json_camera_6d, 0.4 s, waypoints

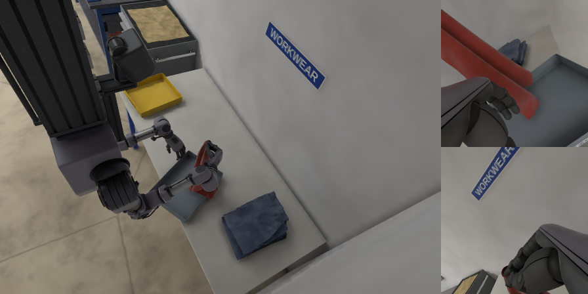R -63 -13 1394, -51 -65 56, 86 -33 39, 0, tips 14 42 125, 21 50 126, 5 49 126, -11 47 122, -28 49 110. L -277 46 1638, -15 57 81, -82 -53 22, 52, tips 15 -13 125, 23 -80 126, 5 -80 125, -14 -81 121, -35 -81 109. Base. Camera 2415, 16 -56 -81
{"right": {"position": [-0.063, -0.013, 1.394], "rotation": [0.065, -0.683, -0.727, 0.857, -0.334, 0.391], "gripper": 0.000, "thumb": [0.014, 0.042, 0.125], "index": [0.021, 0.050, 0.126], "middle": [0.005, 0.049, 0.126], "ring": [-0.011, 0.047, 0.122], "little": [-0.028, 0.049, 0.110]}, "left": {"position": [-0.277, 0.046, 1.638], "rotation": [-0.553, 0.630, -0.545, -0.819, -0.531, 0.216], "gripper": 0.052, "thumb": [0.015, -0.013, 0.125], "index": [0.023, -0.080, 0.126], "middle": [0.005, -0.080, 0.125], "ring": [-0.014, -0.081, 0.121], "little": [-0.035, -0.081, 0.109]}, "base": [0.000, 0.000, 0.000]}

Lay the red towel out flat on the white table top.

{"right": {"position": [-0.063, -0.013, 1.394], "rotation": [0.066, -0.683, -0.727, 0.858, -0.334, 0.391], "gripper": 0.000, "thumb": [0.020, 0.080, 0.104], "index": [0.019, 0.028, 0.115], "middle": [0.005, 0.038, 0.119], "ring": [-0.011, 0.048, 0.122], "little": [-0.029, 0.049, 0.110]}, "left": {"position": [-0.306, 0.118, 1.708], "rotation": [-0.551, 0.633, -0.544, -0.821, -0.529, 0.214], "gripper": 0.052, "thumb": [0.015, -0.013, 0.125], "index": [0.024, -0.080, 0.126], "middle": [0.005, -0.081, 0.125], "ring": [-0.014, -0.081, 0.121], "little": [-0.036, -0.081, 0.109]}, "base": [0.000, 0.000, 0.000]}
